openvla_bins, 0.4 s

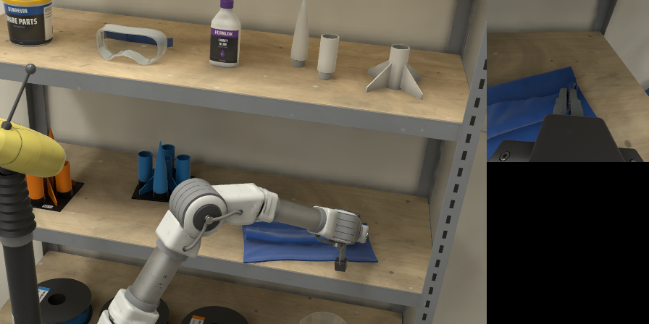R 278 175 1598, 30 16 94, 91 25 -33, 4. Camera 930, 6 -88 -47

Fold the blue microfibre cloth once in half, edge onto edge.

128 128 128 128 128 128 95
